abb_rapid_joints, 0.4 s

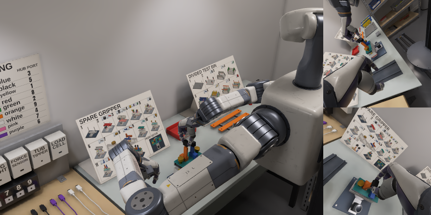R joints 61 17 -83 111 26 -96 85, 479 29 198, 0 -1 -100, 100 1 0, 9, tips 16 30 124, 15 63 125, 7 45 63, -10 43 56, -22 41 51. L joints 25 71 -40 108 103 -64 -66, 416 296 169, 0 0 -100, -9 100 0, 25, tips 15 -19 124, 15 -74 125, 6 -44 74, -10 -40 66, -21 -39 60. Torso joints 818. Base. Camera -325 947 1059, 63 -60 -50, -69 -72 0
T_ROB_R: MoveAbsJ [61.1,16.8,-83.2,111.0,26.1,-96.5,85.5], vmax, fine, tool0;
T_ROB_R: g_MoveTo 8.8;
T_ROB_R: Set_thumb [16.2,29.9,123.9];
T_ROB_R: Set_index [15.2,62.6,125.1];
T_ROB_R: Set_middle [6.6,44.8,63.0];
T_ROB_R: Set_ring [-9.8,42.6,55.6];
T_ROB_R: Set_little [-21.7,41.5,51.2];
T_ROB_L: MoveAbsJ [25.1,70.7,-40.3,107.6,102.6,-63.7,-65.7], vmax, fine, tool0;
T_ROB_L: g_MoveTo 24.8;
T_ROB_L: Set_thumb [15.1,-19.2,124.1];
T_ROB_L: Set_index [15.2,-74.4,125.2];
T_ROB_L: Set_middle [6.3,-43.6,74.2];
T_ROB_L: Set_ring [-9.7,-40.4,66.4];
T_ROB_L: Set_little [-21.4,-38.9,60.0];
Set_torso [817.8];
Set_base [0.0,0.0,0.0];

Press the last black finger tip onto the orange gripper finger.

T_ROB_R: MoveAbsJ [61.1,16.8,-83.5,110.4,26.4,-95.6,84.4], vmax, fine, tool0;
T_ROB_R: g_MoveTo 0.0;
T_ROB_R: Set_thumb [18.6,62.1,109.9];
T_ROB_R: Set_index [21.2,30.3,109.4];
T_ROB_R: Set_middle [6.6,44.8,62.9];
T_ROB_R: Set_ring [-9.9,42.8,55.3];
T_ROB_R: Set_little [-21.0,40.6,51.9];
T_ROB_L: MoveAbsJ [25.1,70.8,-40.3,107.5,102.7,-63.7,-65.8], vmax, fine, tool0;
T_ROB_L: g_MoveTo 24.6;
T_ROB_L: Set_thumb [15.2,-18.8,124.1];
T_ROB_L: Set_index [15.2,-74.4,125.1];
T_ROB_L: Set_middle [6.2,-43.7,73.7];
T_ROB_L: Set_ring [-9.8,-40.5,65.9];
T_ROB_L: Set_little [-21.5,-38.7,59.3];
Set_base [0.0,0.1,0.0];
